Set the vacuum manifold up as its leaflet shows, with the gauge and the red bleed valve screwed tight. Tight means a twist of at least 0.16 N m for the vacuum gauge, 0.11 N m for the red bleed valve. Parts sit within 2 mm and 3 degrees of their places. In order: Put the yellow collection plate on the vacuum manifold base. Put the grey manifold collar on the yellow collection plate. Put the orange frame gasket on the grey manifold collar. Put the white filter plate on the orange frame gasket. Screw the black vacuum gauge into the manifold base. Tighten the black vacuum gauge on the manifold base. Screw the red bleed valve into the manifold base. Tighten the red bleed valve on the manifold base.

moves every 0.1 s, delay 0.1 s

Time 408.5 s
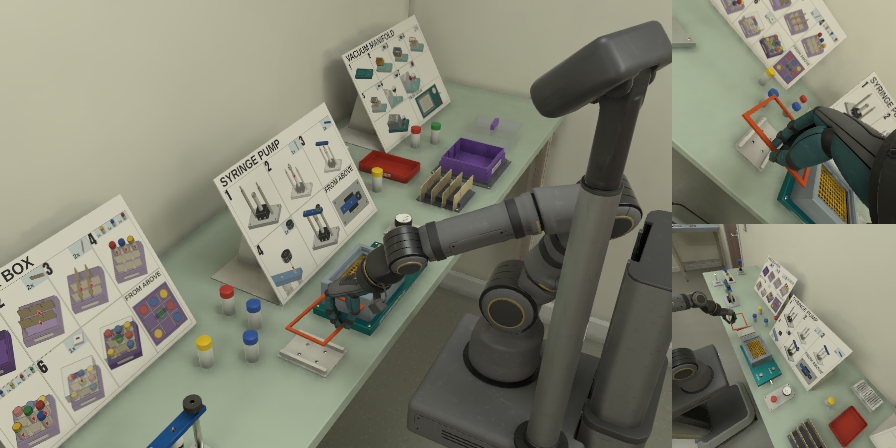C534 R502712487500600500412500548001t513531605i520546605m505544605e603646479

B502485500
R500499503 B502475500
B503465500
B504457500
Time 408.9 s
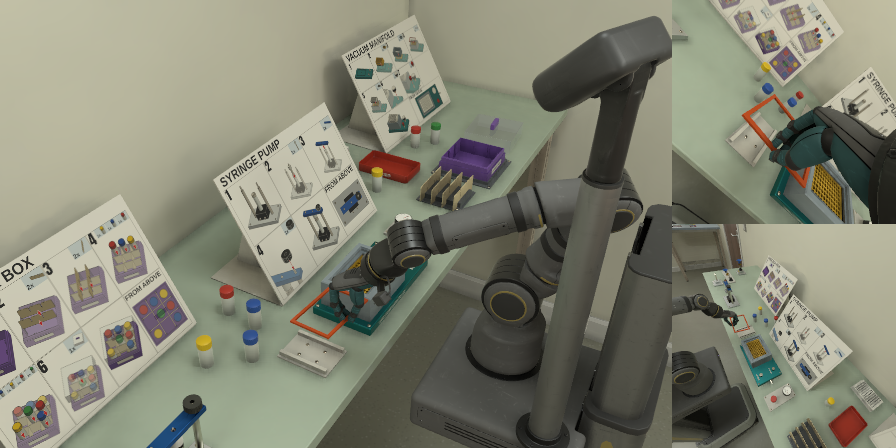C534 R505712493500600500412500548001t513531605i520546605m505544605e605646484

B505449500
B506442500
B506436499
B507432499
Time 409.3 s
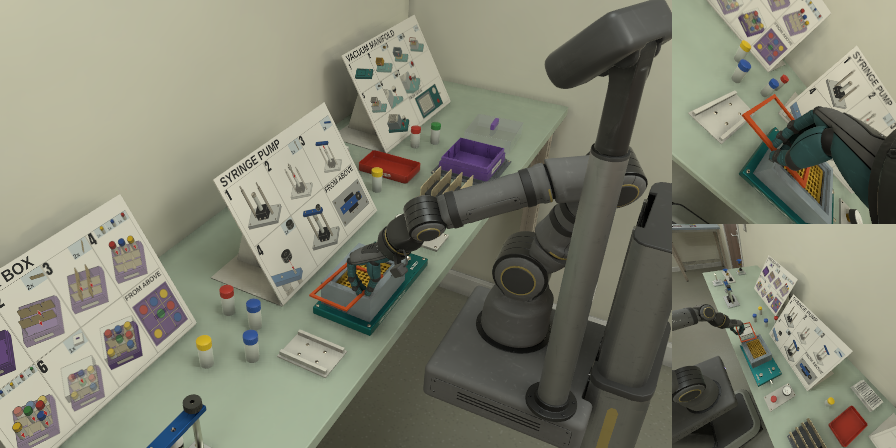C534 R514712513500600500412500548001t513531605i520546605m505544605e613646502

B507428500
Rt499513495 B507425500
B507424500
B507425500
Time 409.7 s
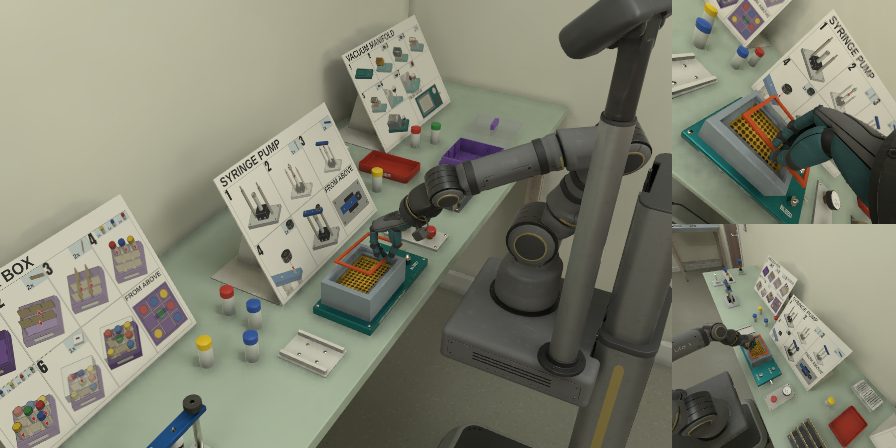C534 R525712540500600500412500548001t512531605i520546605m505544605e624646528

B507426500
B507428500
B507432500
B506438500
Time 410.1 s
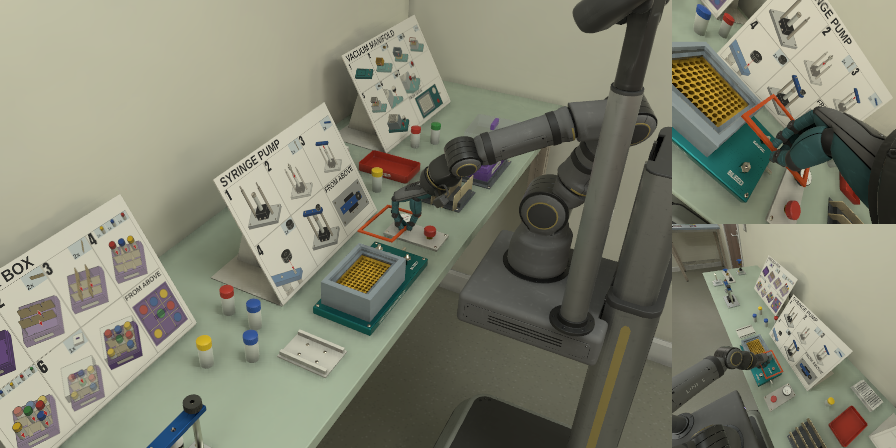C534 R538712567500600500412500548001t512531605i519546605m505544605e636646555

B505445499
B505452499
B504459500
B503468500
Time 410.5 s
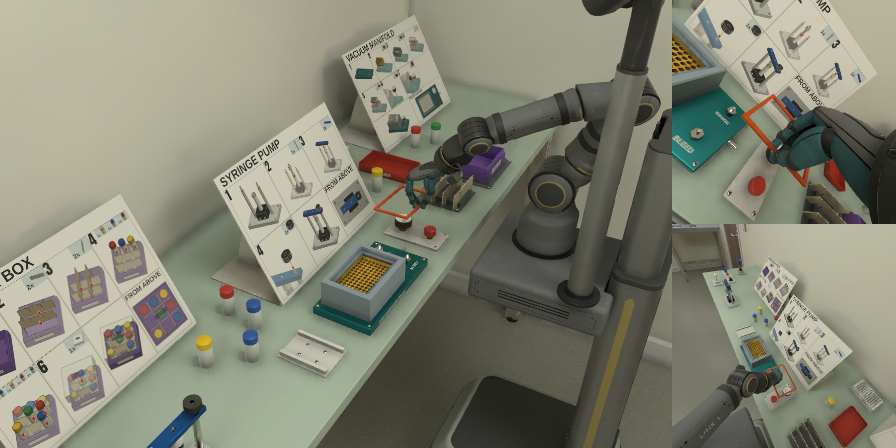C534 R546712587500600500412500548001t512531605i519546605m505544605e646646576

B502477500
B502487500
hold
hold
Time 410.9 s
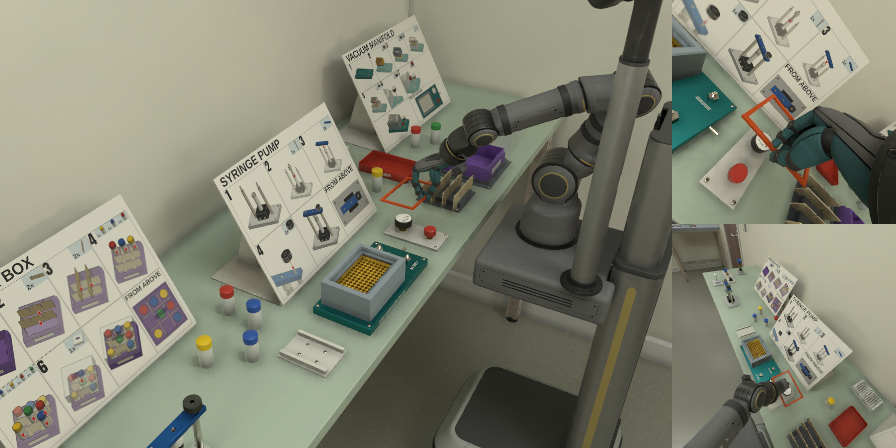C534 R550712595500600500412500548001t512531605i519546605m505544605e650646585

hold
hold
hold
R494499490
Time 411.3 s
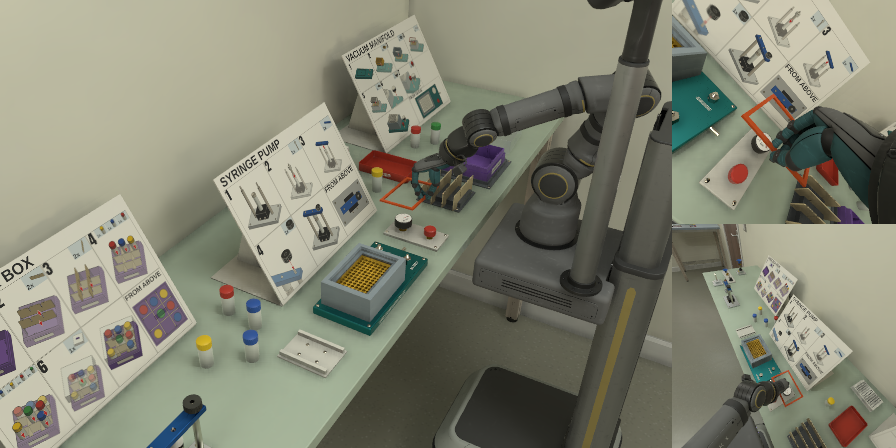C534 R549712594500600500412500548001t512531605i519546605m505544605e650646586

R489499478499499500500
R481499463498499499500
R476498452497498499500
R472498444497498499500
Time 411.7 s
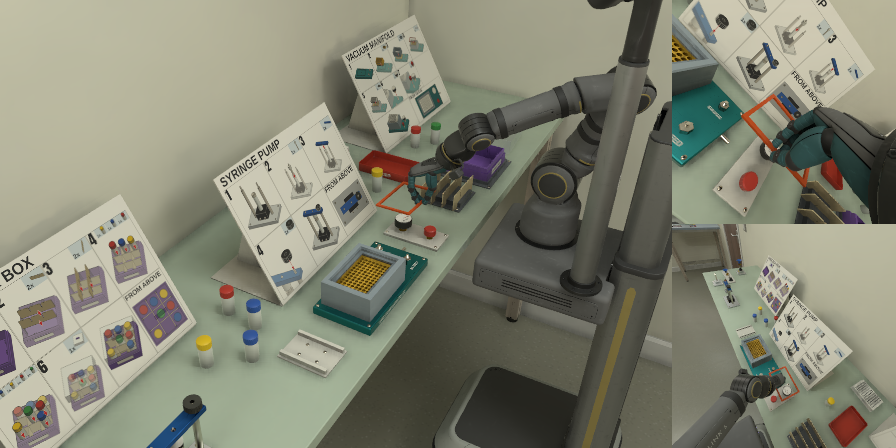C534 R546712587500600499412501548001t512531605i519546605m505544605e647645585

R471498442497498500500
R474498448497498500500
R478499457497498500500
R482498464
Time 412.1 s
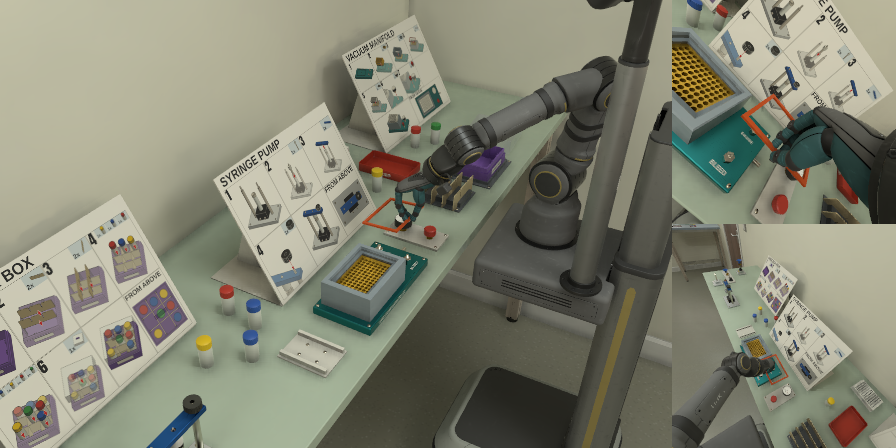C534 R538712570501600497411502546001t512531605i519546605m505544605e634642586

R483497466497499500500
R481495462497499501500
R478495456497498500500
R475497449497498500500
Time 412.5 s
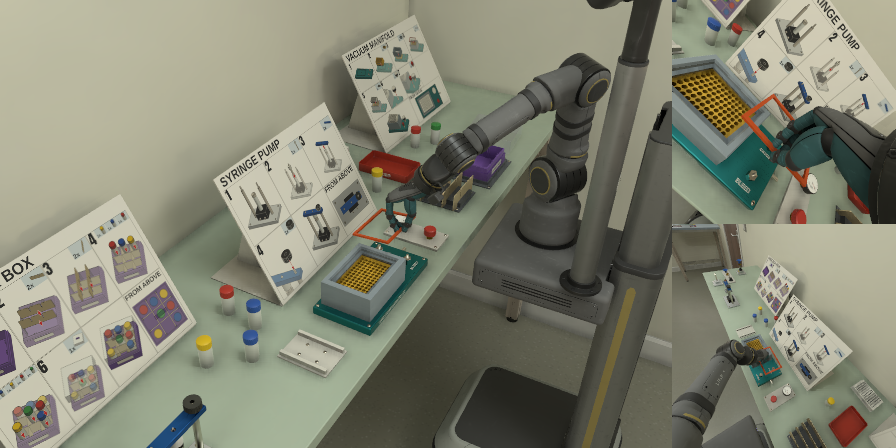C534 R532711559501600495411503545001t512531605i519546605m505544605e624641588

R473500445497497499500
R474502449e477523457
R478502457497498499500e478519469
R485501470e483514481
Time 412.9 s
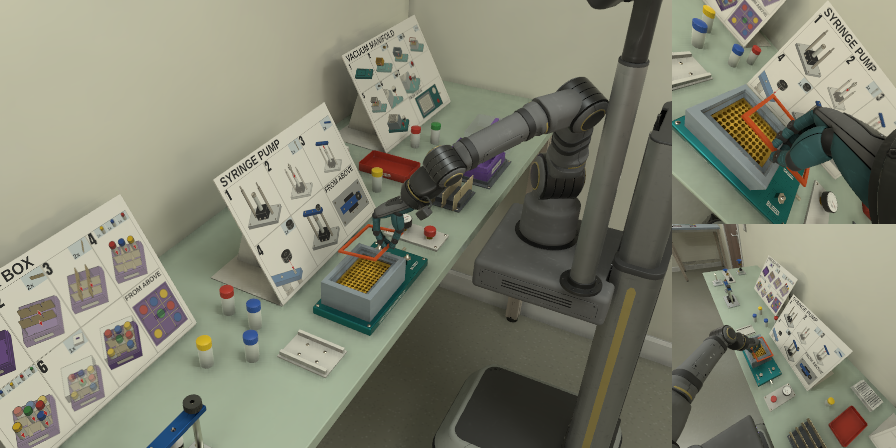C534 R525710542502600493410505543001t512531605i519546605m505544605e619647572

R491500481
R495499490
R497499496499499500500
R499499499
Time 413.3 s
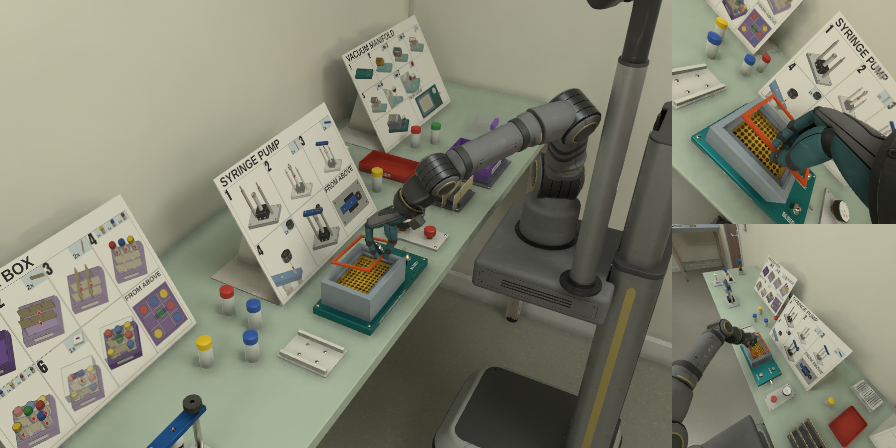C534 R522711535503600491410506542001t512531605i519546605m505544605e615651567

hold
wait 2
R499504498500502499500
R499509495500503497500
R499511495e492506494
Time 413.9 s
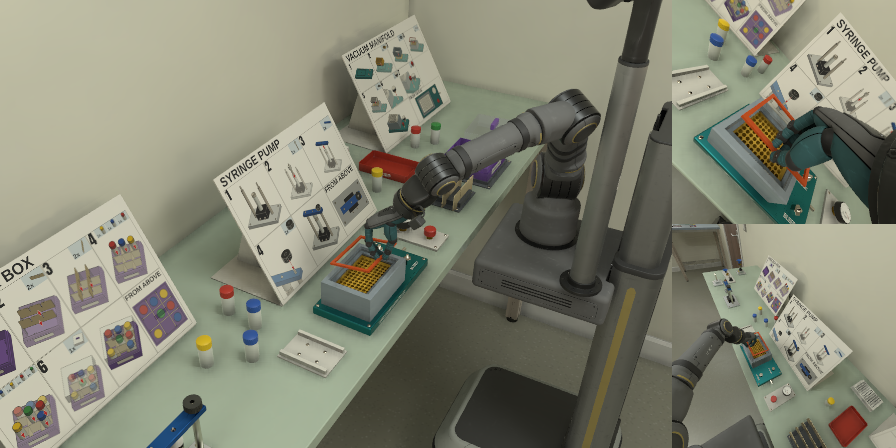C534 R522711535503600491409507542001t512531605i519546605m505544605e614651567

R500511497
R500510500
R500510501
R500510501
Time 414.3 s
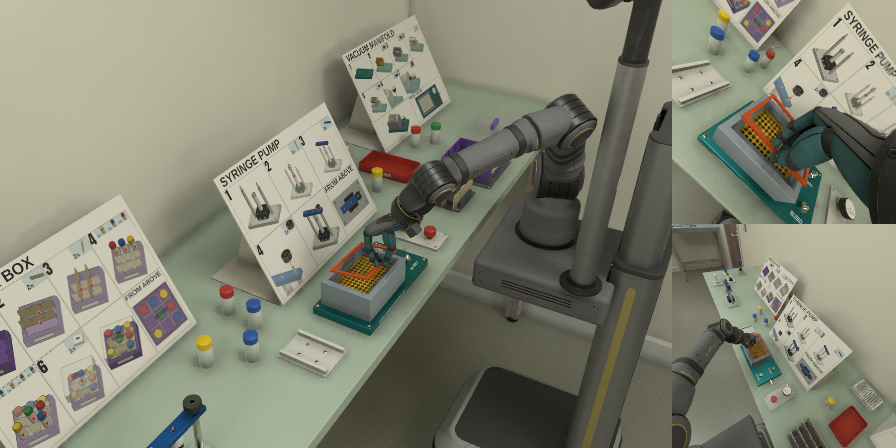C534 R521714533505599491411509544001t512531605i519546605m505544605e612652565

R500510501
R501507503
R502505504
R501503504501500499500
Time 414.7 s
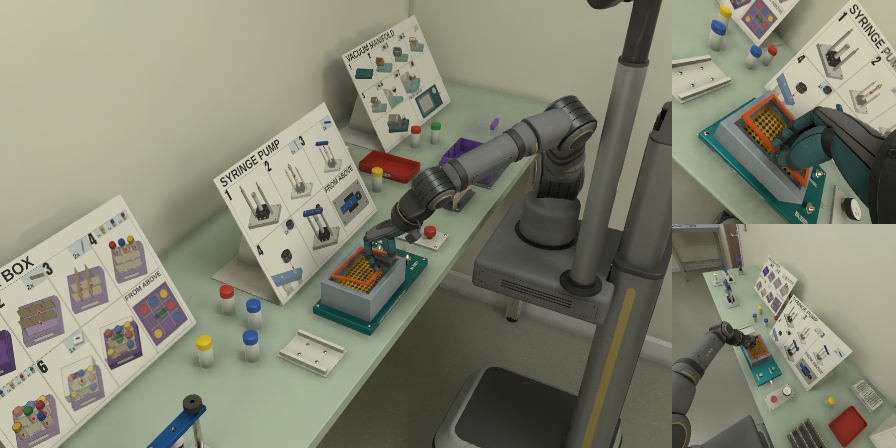C534 R521717533505599491411509544001t512531605i519546605m505544605e612653564

R500503502502500498500
R500504501503500497500
R499504500503500497500
R500504501503500497500
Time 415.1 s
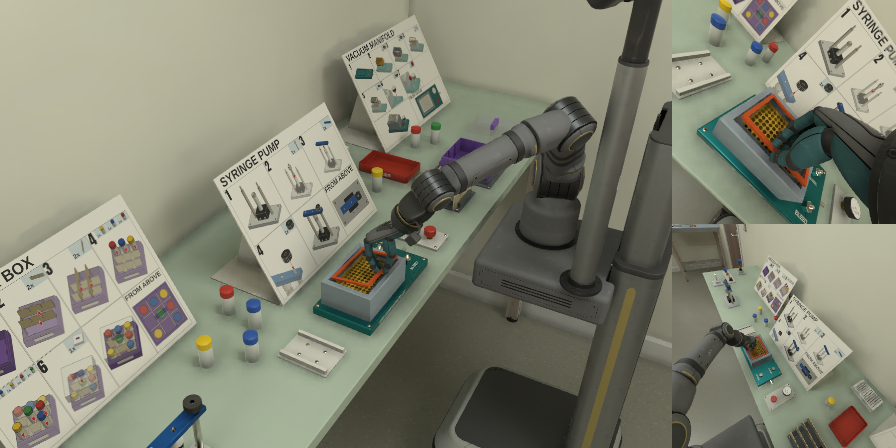C534 R522718534506599492411509544001t512531605i519545605m505544605e612654564

R499503501503500497500
R498502501e497507493
R498501501502500498500e498507492
R497501502
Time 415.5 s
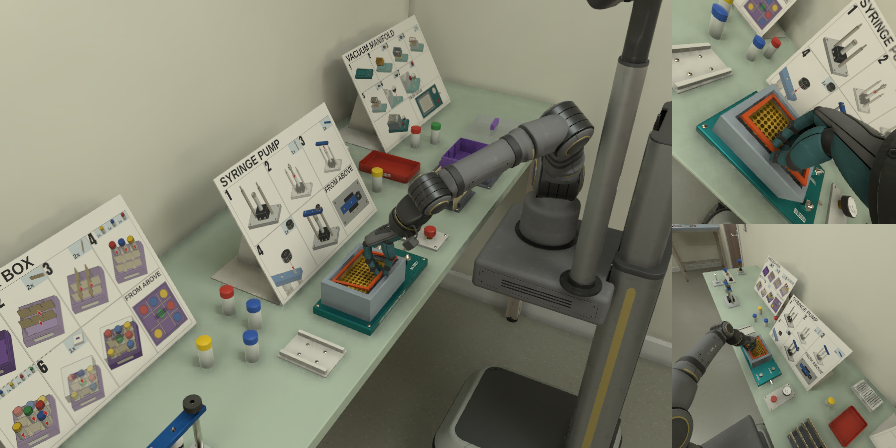C534 R522720534510599496411511544001t512531605i519545605m505544605e610655562

R497500502
R497500503
hold
hold
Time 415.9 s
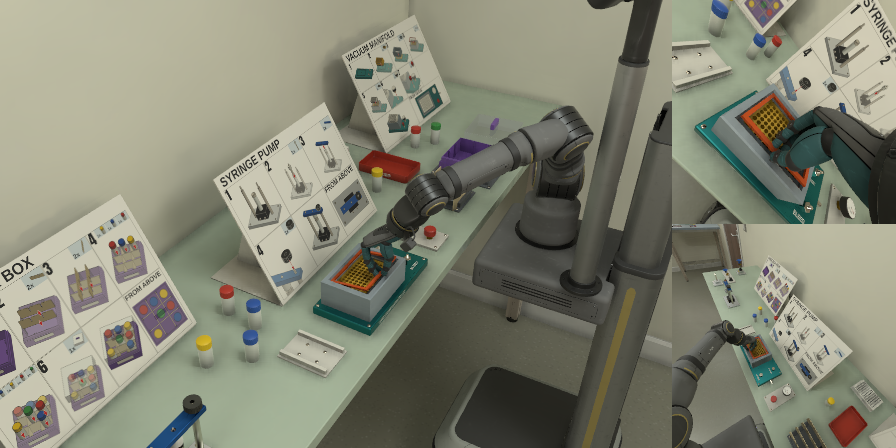C534 R521720534511599497411511545001t512531605i519545605m505544605e610657560

Rt501514495i499496498m500492495
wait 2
Rt500507498i500498500m499496498
Rt500501500i500500501m499500500
Rt500499500i500501500m500501500
Rt500499500i500502500m500502500
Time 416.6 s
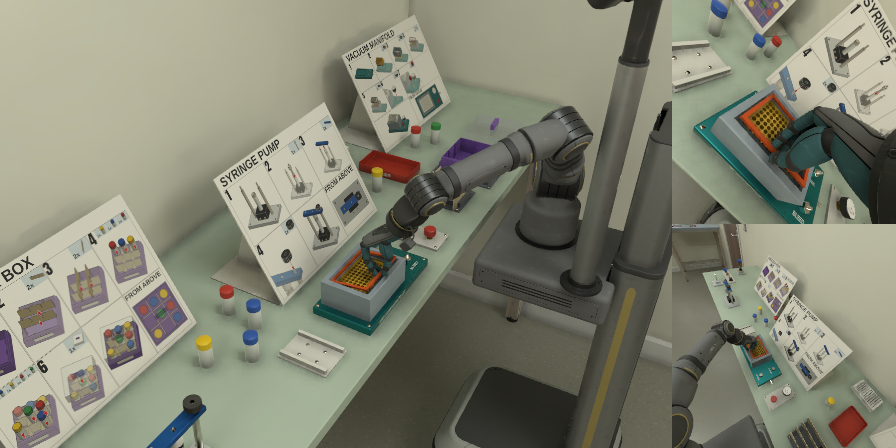C534 R521720534511599497411511545004t512528605i519545605m505544605e610657560

Rt500499500i500503500m500502500
R500500501t500498499i500503500m500503500
Rt500495499i500506500m500508500
Rt500495499i501506500m500508500
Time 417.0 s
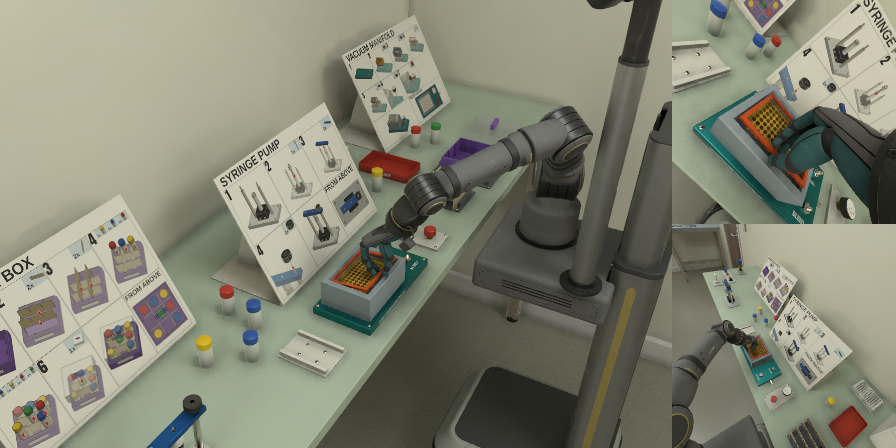C534 R521720534511599497411511545009t512526605i519548605m505547604e610657560

Rt501498500m500506501
Ri500503500
hold
Rt500501500i500501500m500501500e497497505
Re495495508
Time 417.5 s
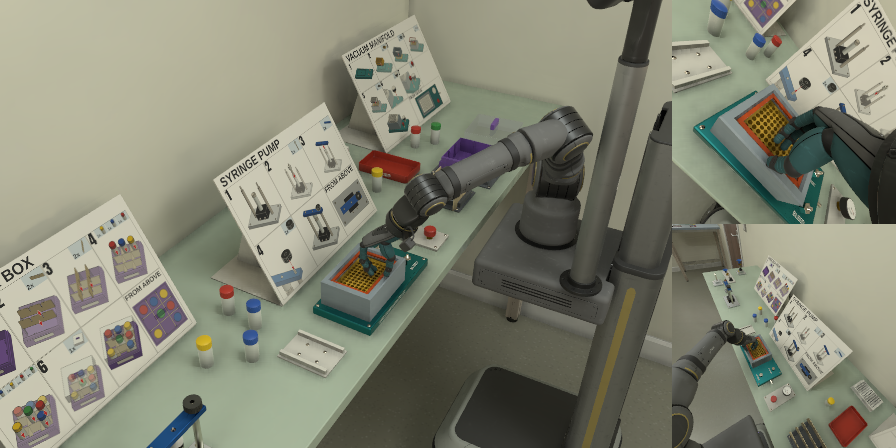C534 R521720534511599497411511545018t513523604i520554605m505554605e610657560

R500495502
R500489502
R500480501500500502500
R500473501501500505500
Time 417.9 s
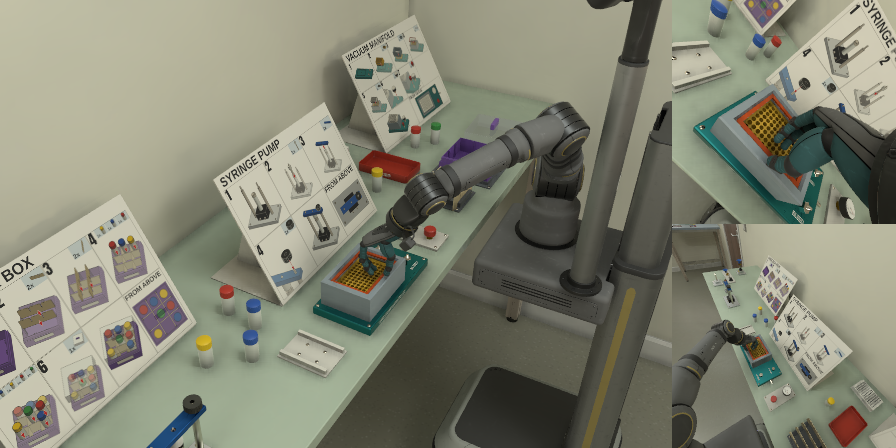C534 R521719534511599497411511545018t513524604i520554605m505555605e609655563

R501470501502500508500
R501471501503500509500e511493506
R501477501502500508500
hold
